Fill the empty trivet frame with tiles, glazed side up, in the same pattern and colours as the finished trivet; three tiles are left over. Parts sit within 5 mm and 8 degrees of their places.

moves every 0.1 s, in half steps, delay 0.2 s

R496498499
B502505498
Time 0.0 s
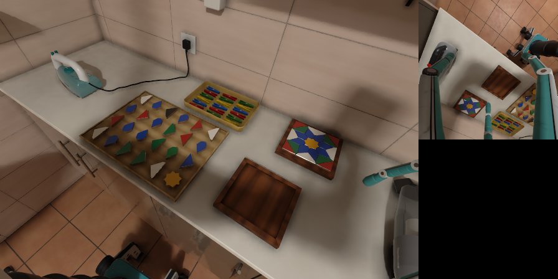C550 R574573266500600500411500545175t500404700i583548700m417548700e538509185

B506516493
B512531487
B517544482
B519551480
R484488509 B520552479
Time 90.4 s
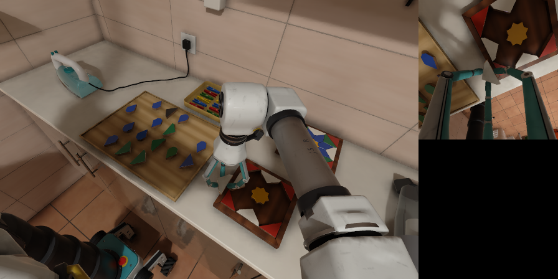C550 R526632318499600500498500400029t500479699i518511699m482510699e530550231

R616500459500504498500
R616504459
R607508461
R596512465500502498500
R576514474
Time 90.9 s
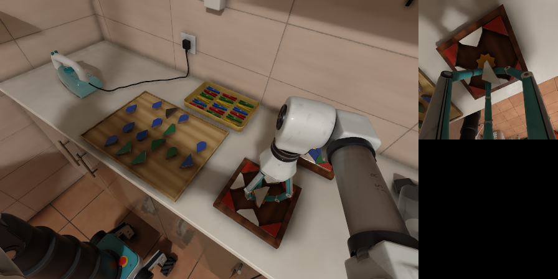C550 R552634309499600500496500400029t500479699i518511699m482510700e528548224

R557516480
R535512486
R520510492
hold
hold
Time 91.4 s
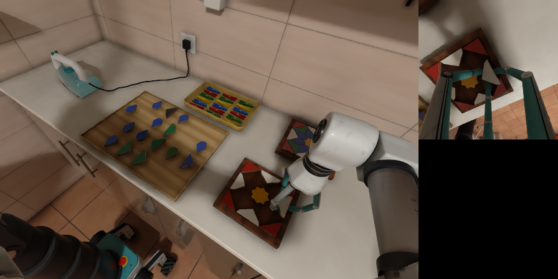C550 R563637306500600500495500400029t500479699i518511699m482510699e528549225

hold
hold
R498504500500502500500
R498512500
R496516499
R496516499
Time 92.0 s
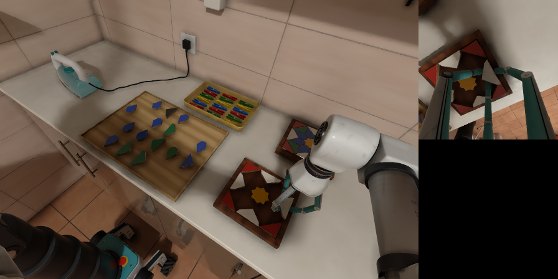C550 R563638306500600500494500400029t500479699i518511699m482510699e528550225

R496512499
R496510499
R496506499
hold
R498500500
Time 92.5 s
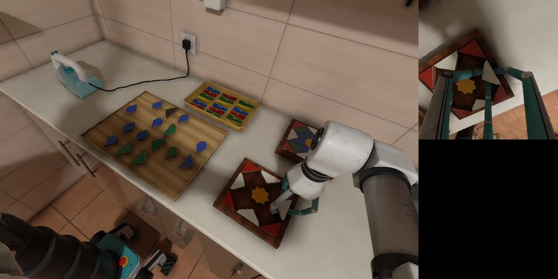C550 R563642306500600500494500400029t500479699i518511699m482510699e528550225

hold
hold
R496496501
hold
Rt500502500i496497499m504499499
Rt500501500i499499500m501500500
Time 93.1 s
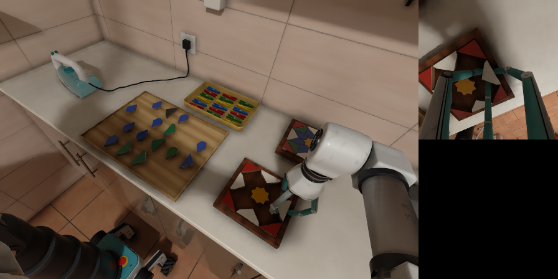C550 R563642306500600500494500400029t500479699i518511699m482510700e528550225

R498494500t500499500i501500500m499500500
Rt500499500i501501500m499501500
R498492500t500498500i501501500m498501500
R498480500t500497500i502501500m498501500
R496468501t500498500m498501500
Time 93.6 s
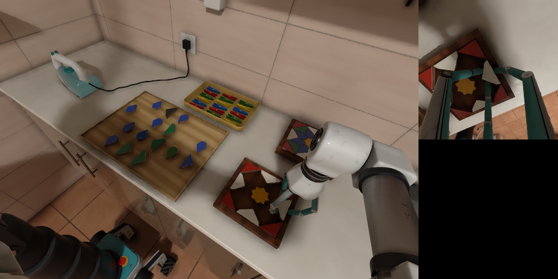C550 R563642306500600500494500400033t500478699i520512700m480511700e528550225

R484460509500496500500t500495500i504502500m496503500
R470462521500492500500
R450466537500484500500
R435472555500478500500e509494526
R418480570500470500500e513498541
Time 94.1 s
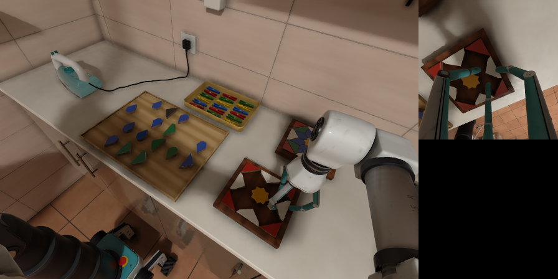C550 R559635309500600500498500400043t500472700i524514700m476514700e528549226

R406486578500466500500
R399492581498464500500
R397494582498462502500
R397496582500462502500
R397498582500462500500
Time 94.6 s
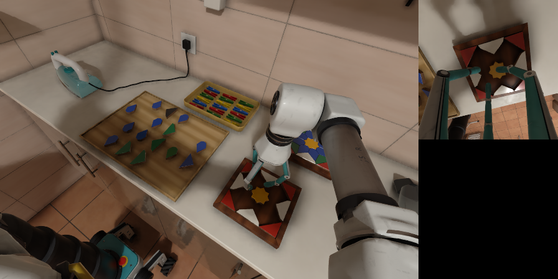C550 R538632327500600499526499403044t500472700i524514700m476514700e531550238

R395498582500464500500
R395498582500464500500
R398496585502464500500
R398496585502464500500e497508593
R396496584500464500500
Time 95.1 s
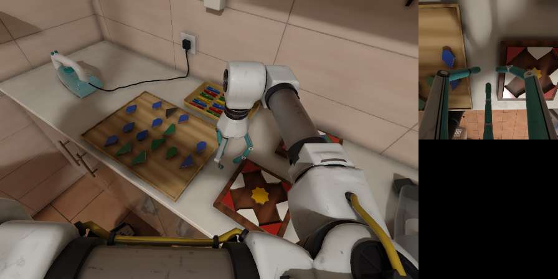C550 R516632346500600499552499414044t500472700i524514700m476514700e532554257

R396498584500462500500
R396498584500462500500
R398500585502464500500
R397502582502464500500
R399508581500464500500
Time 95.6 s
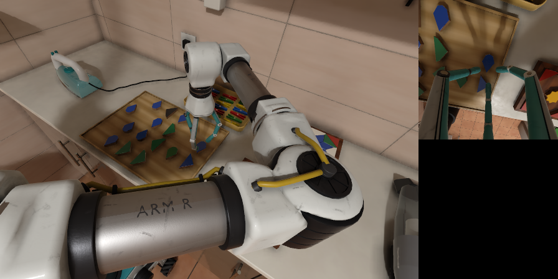C550 R496632362500600499572499430044t500472700i524514700m476514700e529556281

R406514576500466500500
R414522567500470500500
R431526554502476500500
R445526541502480500500
R465520526502488500500
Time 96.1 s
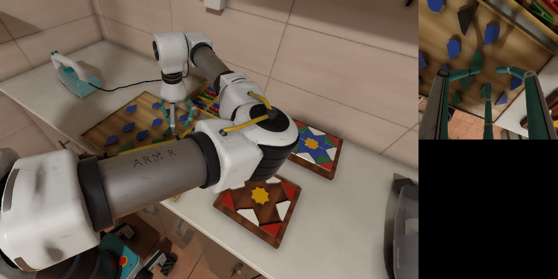C550 R475637379500600499587499451044t500472700i524514700m476514700e520559302

R479514516502492500500
R489508506
hold
hold
hold
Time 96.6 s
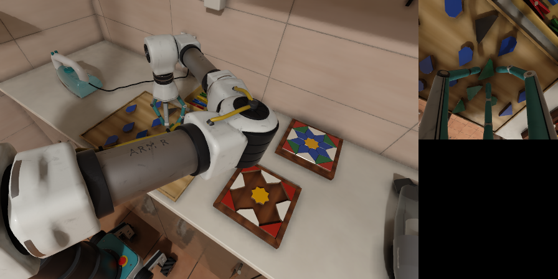C550 R472640382500600500590500455044t500472700i524514700m476514700e517561306

R496506499
R498516500
R498524500500498500500
R498524500t500503500i497499500m503498500
R498520500t500505500i495497500m505497500
R498514500t500505500
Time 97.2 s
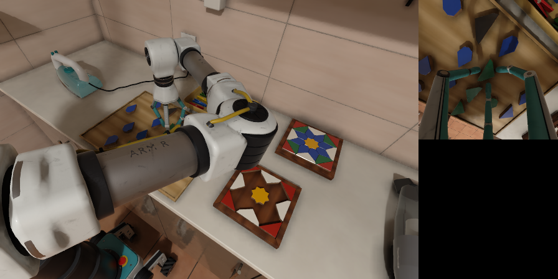C550 R472644382500600500590500456043t500472700i524514700m476514700e517563306

R498508500t500505500i495497500m505497500
Rt500505500i495497500m505497500
Rt500505500i495497500m505497500
Rt500503499i496498498m504497498
Rt500505498i492495497m507495497
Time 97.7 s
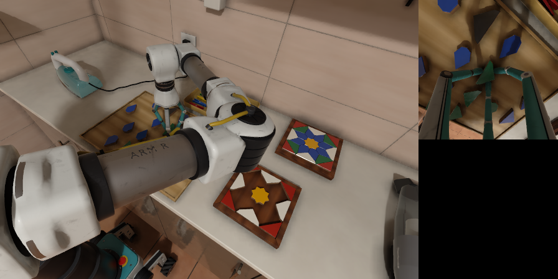C550 R472646382500600500590500456029t500479700i518511700m482511700e516564306

R498496500
R498482500
R498464500i493496498
R510450492500506500500
R526444481500510500500
R549450465500518500500
R568456452498524500500
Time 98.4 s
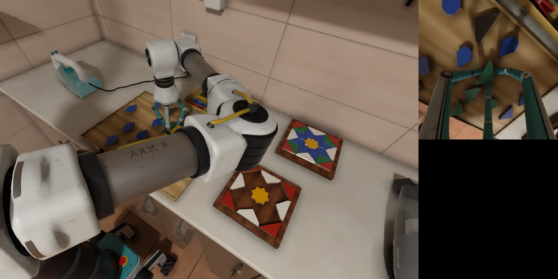C550 R473640382500600500589500455029t500479699i518511699m482510699e518561304

R589470440498532500500
R601480432500536500500e542482406
R608488425500540500500i494495498m507496498e540486398
R608492423500540500500e534488397
R608496423498540500500e528492395
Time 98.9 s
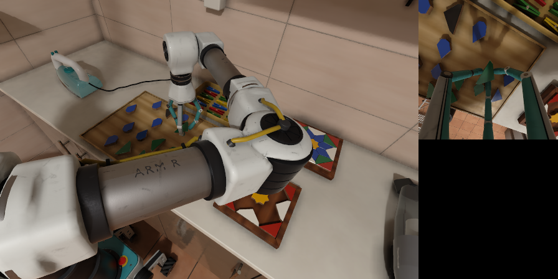C550 R491633370500600500578500437029t500479699i518511699m482510699e527556286

R608498423498540500500e521492398
R608498423498540498500e517490399
R608496425498540498500e512490403
R610498425498540498500e507492408
R610502425500540500500e504490415
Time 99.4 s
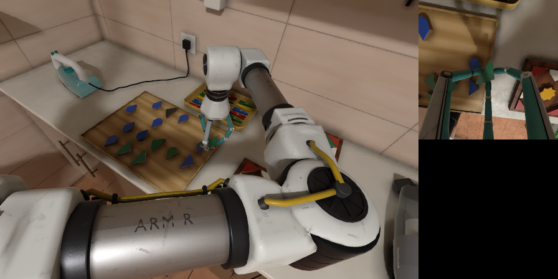C550 R515633353500600500555500416029t500479699i518510699m483510699e532554264

R601508430500536500500
R590512436500532500500
R571514448498526498500
R554516461498522498500
R533512476500514498500
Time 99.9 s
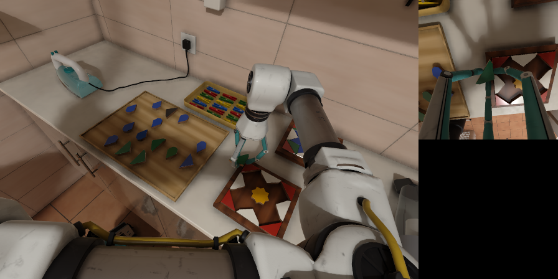C550 R540635337499600499528500404029t500478699i518510699m483510699e532553249

R519508485
hold
R501500496
hold
R498498500500502500500
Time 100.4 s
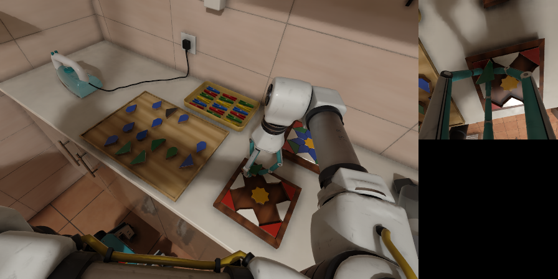C550 R545637334500600500522500402029t500478699i518510699m483510699e532553246

hold
R496496499i494495498m505495498
hold
R494502499
R496506499
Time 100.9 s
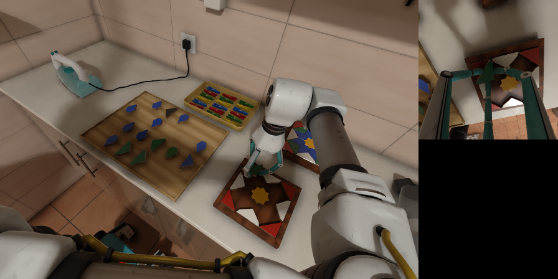C550 R545637334500600500521500402029t500478699i518510699m483510699e532553246

R496512499
R496510499
R496508499
R498504500
R498504500
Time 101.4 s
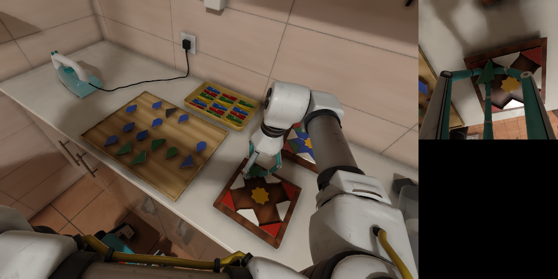C550 R545640333500600500521500402029t500478699i518510699m483510699e532554246

hold
hold
hold
Rt500503499i497497499m503498499
R496498499t500501500i500500501m500500501
R496496499t500499500i501501500m499500500
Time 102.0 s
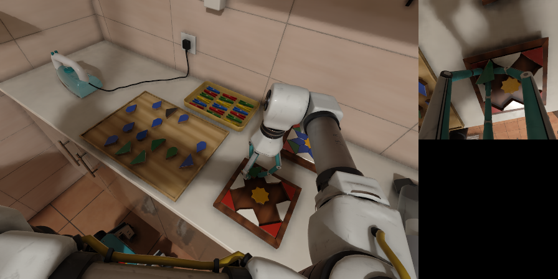C550 R545641334500600500521500402029t500478699i518510699m482510699e532554246

R496494499t500498500i501501500m498501500
R496488499t500497500i502501499m498501499
R498484500t500497500i503501500m497501500
R498480500t500497500i504502500m496502500
R498482500
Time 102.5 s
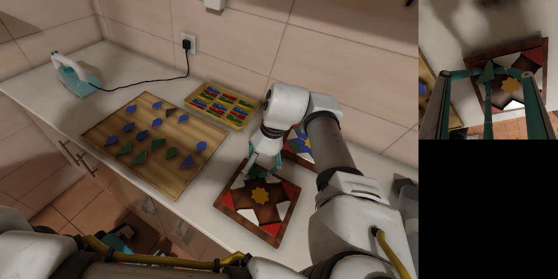C550 R545639333500600500521500402035t500475699i521512700m480512699e532554246

R496486499
hold
hold
hold
R481486503500506500500t500499500i501501500m499501500
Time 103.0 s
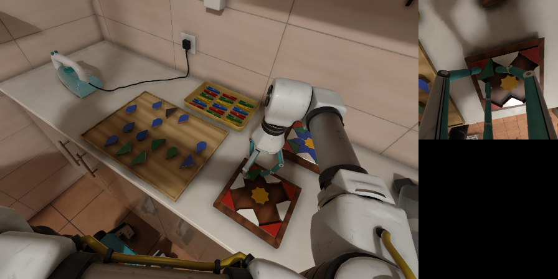C550 R545637333500600500521500402041t500473699i523513700m477513700e532553246

R462478505500514500500
R437472510500524500500t500499500
R414476512500530500500
R393482516500538500500
R379488518500544500500
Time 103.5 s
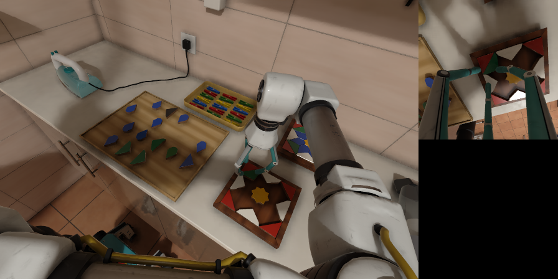C550 R536634335500600500509500400044t500472699i524514700m476514700e532553246

R370494518500548500500e502502533
R368496520500548500500
R366496519500550502500
R366496519500550502500
R366498519500550502500
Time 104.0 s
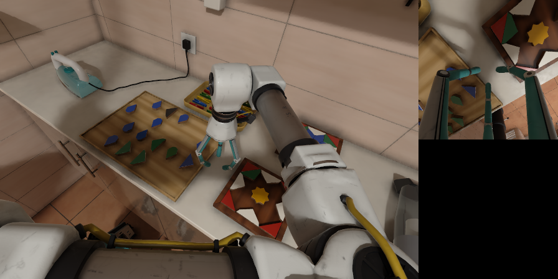C550 R506632339500600500471500404044t500472699i524514700m476514700e533554254

R366498517500548502500
R368500520500548500500
R368500520500548500500
R368504520500550500500
R370508518500550502500
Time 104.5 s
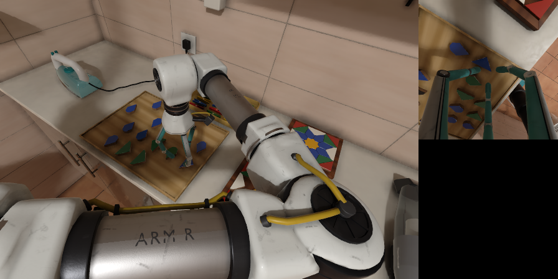C550 R480633343500600500441500419044t500472699i524514700m476514700e531558271

R379516516500546502500e467528589
R390522514500540502500
R410524513500532500500
R429526509500526500500
R454522506500518500500
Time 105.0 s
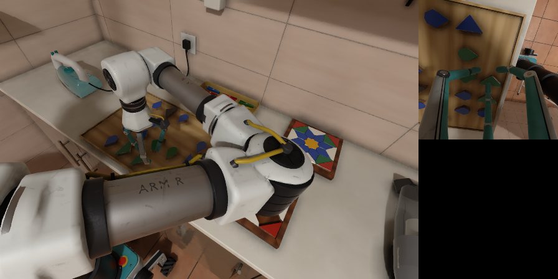C550 R455637347500600500418500442044t500472699i524514700m476514700e524565291

R473516501
R488508500
hold
hold
hold
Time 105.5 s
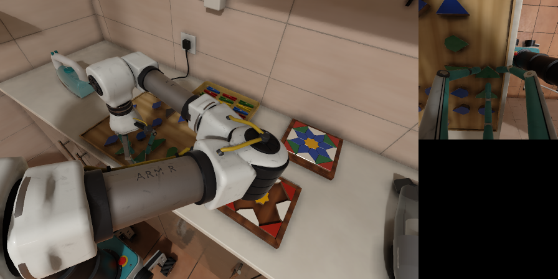C550 R449640348500600500414500449044t500472699i524514700m476514700e521568296

R498508500500502500500
R498516500
R498522500
R498522500t500502500i497498500m503498500
R498520500t500505500i495497500m505497500
R498514500
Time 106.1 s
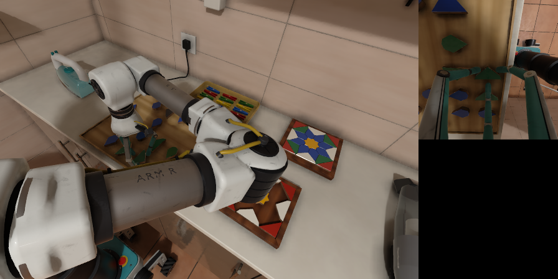C550 R449644348500600500414499450043t500472699i524514700m476514700e520570295

R498508500t500505500i495497500m505497500
Rt500505500i495497500m505497500
Ri495497500m505497500
Rt500502499i496498498m504498498
Rt500505498i492496497m508495497
R496496499
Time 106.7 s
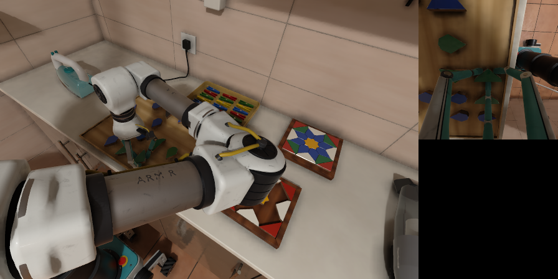C550 R450646348500600500414500450029t500478699i518510700m482510700e520571295

R496482499i493496498
R498466500500498500500
R511452494500496500500
R529446485500492500500i493497498
R556448474500486500500
R578456464500480500500
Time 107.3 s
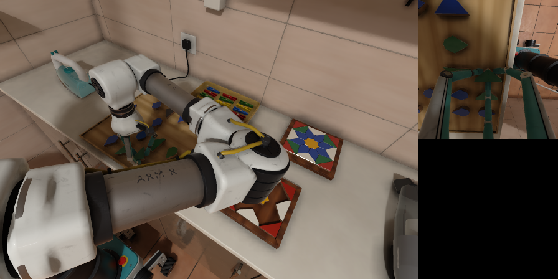C550 R452639347499600500415499448029t500479699i518510699m482510700e522568293

R598468456500474500500
R611478450500470500500e541458371
R618488447500470500500
R621492444498468498500
R621494444498468498500
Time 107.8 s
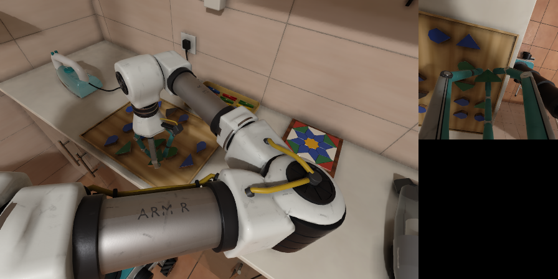C550 R473633338499600500426499433029t500479699i517510699m482510700e531559270

R621496444500468498500
R621498444500468500500
R622500446500468500500
R622502446500468498500
R620504446500470498500
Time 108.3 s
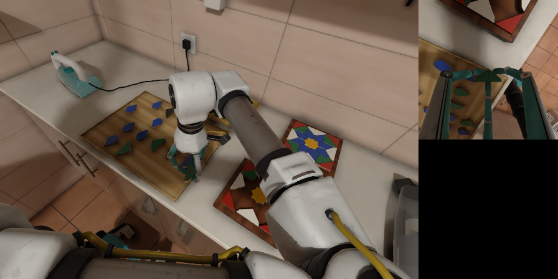C550 R501632326499600500444499417029t500479699i517510699m482510700e532554243

R612508446500470498500
R599512452500474498500
R580514462500478498500
R561516471498484498500
R538512481498488498500
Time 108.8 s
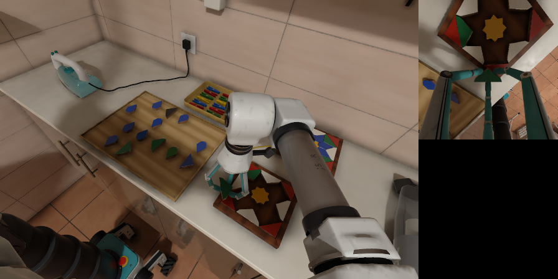C550 R526635314499600500464500407029t500479699i517510699m482510700e528550227

R520510490
hold
R500500498
hold
hold
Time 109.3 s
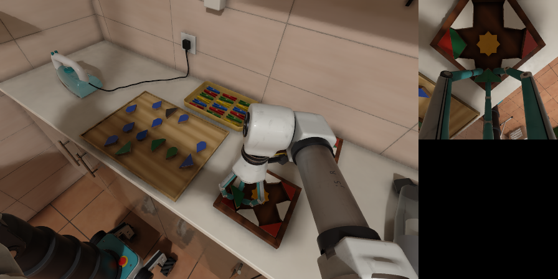C550 R531637312500600499468499405029t500479699i517510699m482510700e528550225

R496502499502500500500
R498508500
R498512498
R498510500
R496508499
R496506499
R496504499
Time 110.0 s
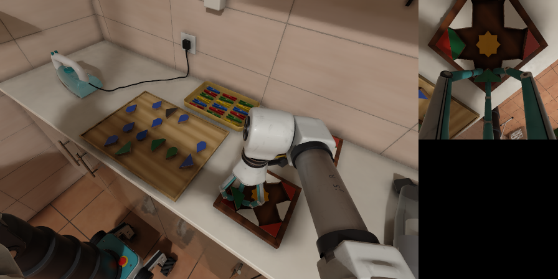C550 R531640312500600500468500405029t500479699i517510699m482510700e528551225

R498502500
hold
hold
Rt500502500i496499499m504497499
R498496500t500499500i500500501m500500501
Ri501500500m499501500
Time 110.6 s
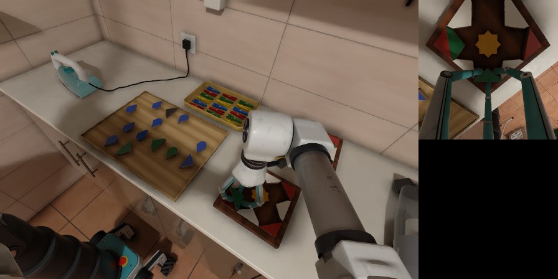C550 R531641312500600500468500405029t500479699i517510699m482511700e528551225

R496492499500500500500t500498500i501501500m498501500
R496482499t500498500i502501500
R494470501t500501500i500500499m501500500
R484466507500502500500t500495500i505503500m496503500
R467468514500506500500t500496500i505503500e504490511
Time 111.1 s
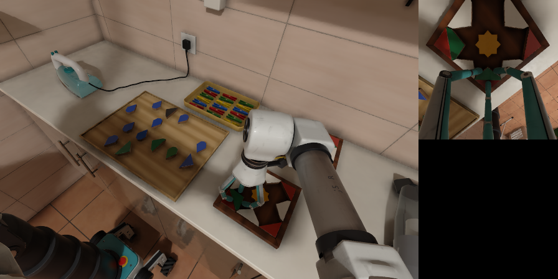C550 R531638312500600500468500405034t500476699i520511700m480512700e528550224

R444474526498512500500
R424478534498516500500t500499500
R402484544500520500500
R390488552500522500500
R384492555500524500500
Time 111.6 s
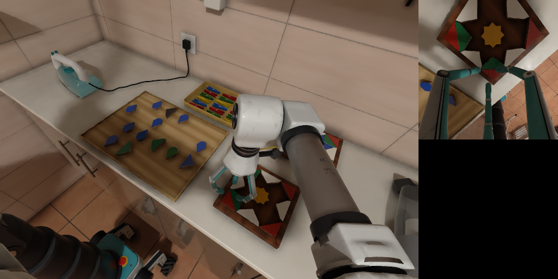C550 R519633318500600500460500409043t500472699i524514700m476514700e530550231

R381494557500526500500
R380496554500526500500
R378496554500526500500
R378498554500526502500e500520606
R380500554500526502500
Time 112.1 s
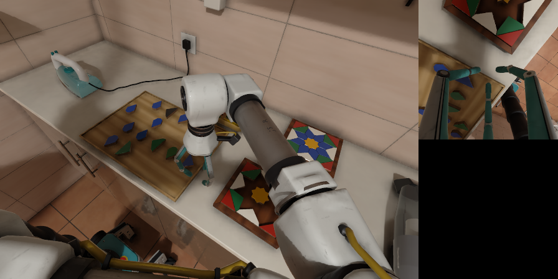C550 R496632329500600500445500417043t500472699i524514700m476514700e532555251

R382500555500526500500
R380500554500526500500
R380498554502526500500
R380498554500524500500
R380502554502524500500e455522618
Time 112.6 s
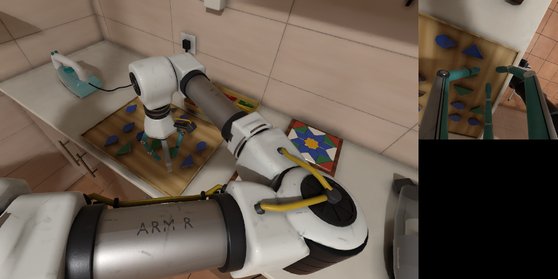C550 R468633342500600500428500431043t500472699i524514700m476514700e528561279

R382508553500524500500e447522616
R391516550502524500500
R400522544500522500500
R420526536502518500500
R438526527502514500500
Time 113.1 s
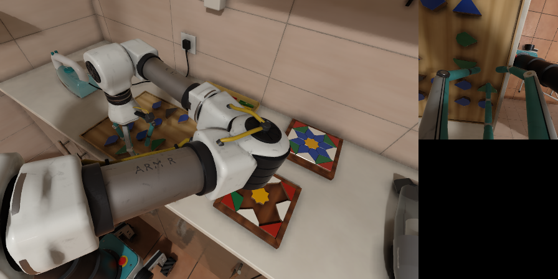C550 R445635353500600500418500443043t500472699i524514700m476514700e516566305

R460522517
R476516510500504502500
R487508504
hold
hold
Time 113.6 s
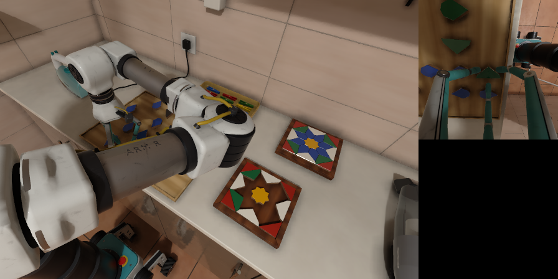C550 R435640358500600500413500450043t500472699i524514700m476514700e510570312

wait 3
R498500498
hold
hold
R498498500
hold
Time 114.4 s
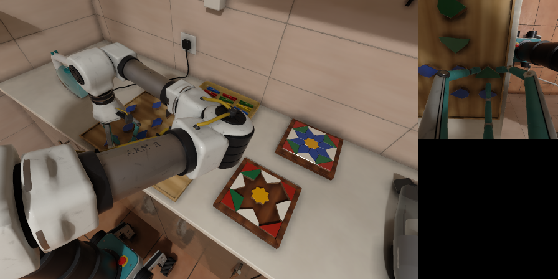C550 R434640358499600500413499450043t500472699i524514700m476514700e510571312

hold
R498506500
R498516500
R496524499
R496524499t500502501i497499500m503498500
R498518502t500504501i495497500m505497500
R498512502t500505500
R498506500t500507500i495497500m505497500
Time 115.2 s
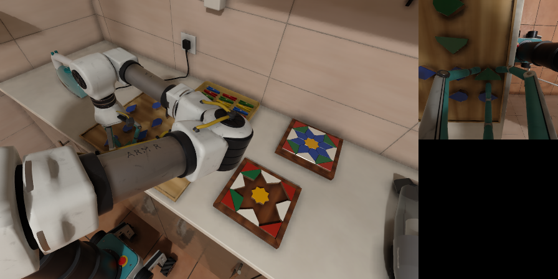C550 R434645358499600499413499450039t500474700i522513700m478513700e510573311

Rt500507500i495497500m505497500
Rt500506500i495497500m505497500
Rt500504498i495497498m505497498
R496500499t500506497i492496497m509495496
R496498499
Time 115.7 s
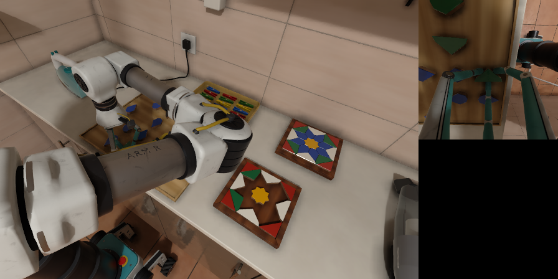C550 R435646358499600500413499450029t500479700i518510700m481511701e510573311

R496482499m508495497
R498466498
R510450492500492498500
R527446485500482498500
R552450471500470500500
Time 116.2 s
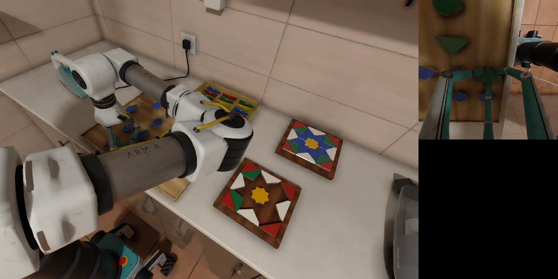C550 R435641357499600500414499449029t500480699i518510700m482511699e510571311

R571458460500458500500
R591470452500448500500
R604480446500440500500
R610488444500436500500e560462375
R615492440498434500500
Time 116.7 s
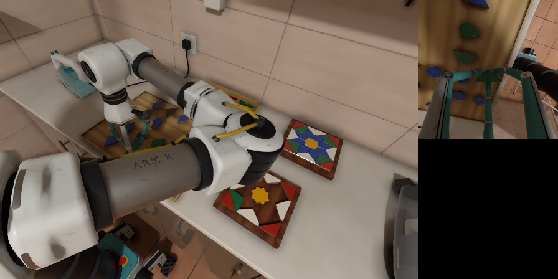C550 R451633349499600500434500425029t500480699i518510700m482511699e522564295

R613494440498434500500
R613496440498432500500
R613496440500432498500
R614496438500432498500
R614496436500434498500
